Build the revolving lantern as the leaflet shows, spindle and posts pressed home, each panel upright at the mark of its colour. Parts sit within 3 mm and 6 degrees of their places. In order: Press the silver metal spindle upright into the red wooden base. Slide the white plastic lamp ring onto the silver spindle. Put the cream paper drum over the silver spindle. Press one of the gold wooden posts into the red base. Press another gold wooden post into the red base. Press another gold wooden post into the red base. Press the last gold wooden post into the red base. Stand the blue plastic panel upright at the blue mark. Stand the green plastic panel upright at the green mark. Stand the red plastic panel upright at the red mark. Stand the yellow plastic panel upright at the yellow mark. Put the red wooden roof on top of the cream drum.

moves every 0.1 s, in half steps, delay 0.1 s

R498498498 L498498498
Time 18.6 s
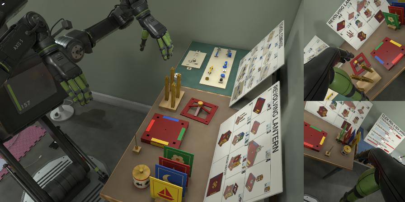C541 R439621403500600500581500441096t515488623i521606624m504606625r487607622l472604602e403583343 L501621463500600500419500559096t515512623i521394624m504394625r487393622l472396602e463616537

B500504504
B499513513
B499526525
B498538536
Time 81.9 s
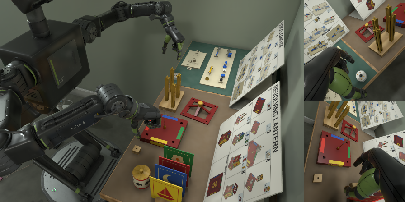C541 R494653389508599493574499567037t515512624i515583626m506544574r490540566l479539560e408618341 L522658520483597485425498566047t515496625i515412626m506457574r490460565l479461559e454628588

R483506462490476485500t500493500i500507500 L514532497494508502500t500505499i500493499m500500501r500500501l500500501e512430491
R486508460490476485500t500496500i500504500 L514532497494508502500t500496499i500505499
R488510459490478485500t500493500i500507500e466506490 L513532495494508502500t500504499i500495499m500500501
R489514457487478484500 L513534495494508502500t500501500i500499500
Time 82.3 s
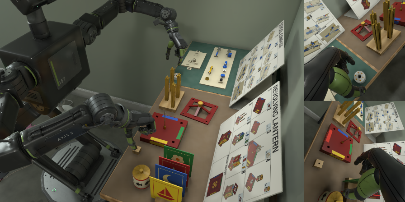C541 R491654381520597487561497579046t515505624i515589626m506544574r490540566l479539560e401622338 L525666519480596483430498571041t515492625i515415626m506457574r490460566l478461559e456614586

R487518458487478484500t500492500i500507500 L514534497495510504500
R487520458489478483500t500495500 L514532497495510504500t499500500
R488520459490480485500t500494500i500506500 L511528496494508502500t500493500i500506500
R490520463492482486500t500495500i500504500 L509524496496506501500t500499500i500501500
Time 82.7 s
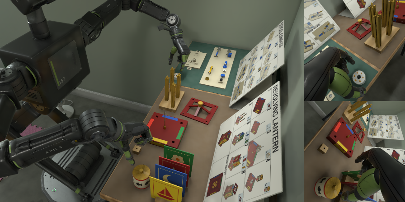C541 R489658372534592483547498588058t515498624i515596626m506544574r490540566l479539560e393624336 L528673518475595481435499576043t515493625i515414626m506457574r490460566l478461559e462609582

R492516473494486490500i500503500 L507518497498504501500t500492500i500507500m500500499
R494510479495490493500i500501500 L506514498498502501500t500502500i500498500m500500501
R496504489 L502506499498502501500
L498502501m500500501
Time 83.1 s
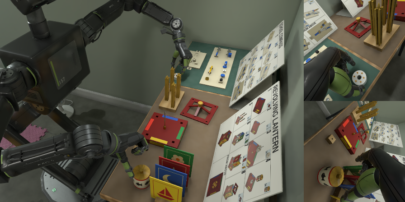C541 R488662366543588483537500593065t515492624i515600625m506544574r490540566l479539560e388626336 L530678518473594479438500578035t515487625i515419626m506457574r490460566l478461559e466609579

R498498501
hold
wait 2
L497496499
R498498501 L496494500
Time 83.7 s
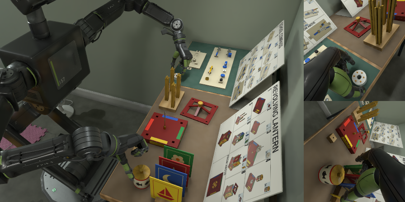C541 R488662365544588483537500593064t515493624i515600625m506544574r490540566l479539560e388627336 L530678518473594479438500579040t515491625i515415626m506457575r490460566l478461559e466609579

hold
L498496501
R498498501
hold
Lt500498500i500501500m500500499
L497500499t500493500i500506500m500500498r500500499l501500499
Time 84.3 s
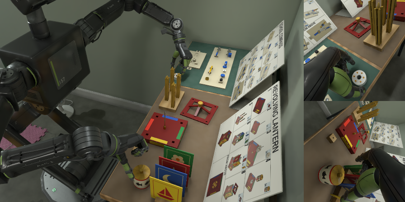C541 R488662366544588483537500593064t515493624i515600625m506544574r490540566l479539560e388627336 L530678518473594479438500579040t515491625i515415626m506457575r490460566l478461559e466609579

L497504499t500499500i500501500m500500499r499500500l501500500
L498506501t500491499i500508499m500500499r500500499l500500499
L500510500t500502500i500499500m500500501r500500501l500500501
L500514500
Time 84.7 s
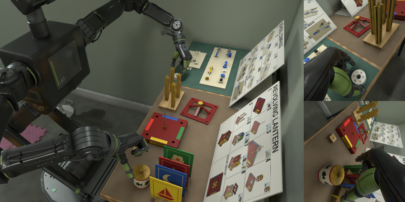C541 R488662366544588483537500593064t515493624i515600625m506544574r490540566l479539560e388627336 L530679518473594479438500579031t515485624i515421625m506457573r490460565l479461559e466609579

L500516500t500503500i500497500
L500516500t500501500
L500516500t500497500i500503500
L499512498t500499500i500501500
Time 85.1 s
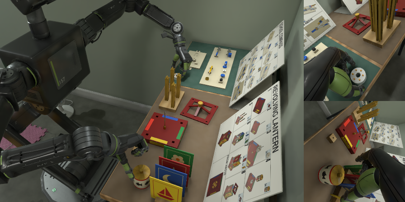C541 R488662366544588483537500593064t515493624i515600625m506544574r490540566l479539560e388627336 L530683518473594479438500579035t515488625i515419625m506457574r490460566l479461560e468610578

L499510498
L499506498
L497502499
hold
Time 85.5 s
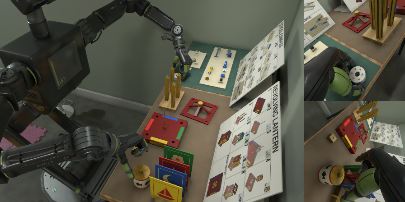C541 R488662366544588483537500593064t515493624i515600625m506544574r490540566l479539560e388627336 L531686517473594479438500579033t515486625i515420625m506457574r490460566l479461560e469611577

L498498501
L498498501
hold
Lt500496500i500505500
hold
Lt500495500i500505500
Lt500496500i500505500
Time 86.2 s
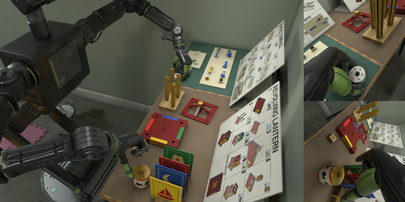C541 R488662366544588483537500593064t515493624i515600625m506544574r490540566l479539560e388627336 L530686517473594479438500579029t515484625i515423626m506457574r490460566l479461560e469611577

Lt500496500i500505500
Lt500496500i500505500
Lt500496500i500505500
Lt500498499i500503499
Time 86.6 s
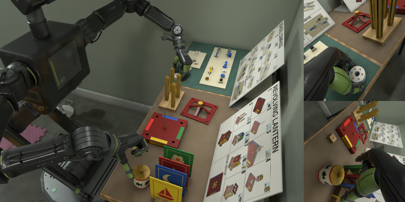C541 R488662366544588483537500593064t515493624i515600625m506544574r490540566l479539560e388627336 L530686517473594479438500579023t515480625i515428626m506457574r490460566l479461560e469611577

Lt500494499i500507499m500500498r500500498l500500498
Lt500491498i501509498m500500497r500500497l501500497
Lm500500497
Lt501490498i501509498m500500497r500500497l501499497
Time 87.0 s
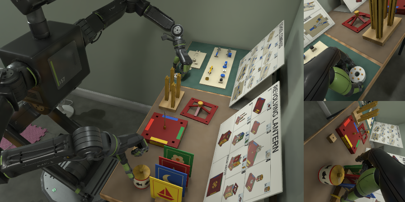C541 R488662366544588483537500593064t515493624i515600625m506544574r490540566l479539560e388627336 L530686517473594479438500579021t515479624i515429625m506457572r490460564l479461558e469611577

Lm500500497r500500497
Lt501491499m500500497l500500498
Lm500500497r500500497l500500498
L497494499
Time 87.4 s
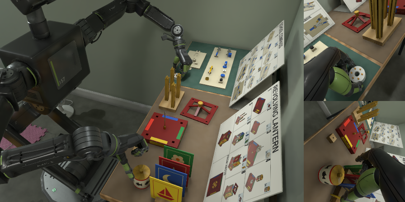C541 R488662366544588483537500593064t515493624i515600625m506544574r490540566l479539560e388627336 L530686517473594479438500579021t515479624i515429625m506456568r490460561l479460555e469611577

L497488499m500500497r500500497l500499498
L498478501
L500470500m500500497r500499498l500499498
L499462498
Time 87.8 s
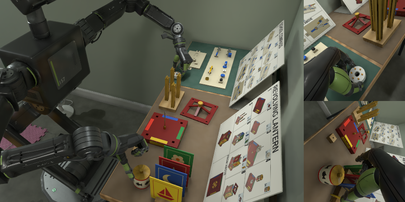C541 R488662366544588483537500593064t515493624i515600625m506544574r490540566l479539560e388627336 L530683517473594479438500579021t515479624i515430625m506456565r490460558l479459553e468610578

L499452496
L497446499m500499499r499499499l500499499
L496444501
L496444501
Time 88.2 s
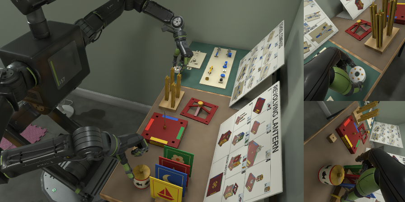C541 R488662366544588483537500593064t515493624i515600625m506544574r490540566l479539560e388627336 L531673517473594479438500579021t515479624i515430625m506456563r490459557l478458551e466608579

L492444501500498500500r500499499
L487446501
L487446499500498500500e482490509
L489444500500498500500e485486506
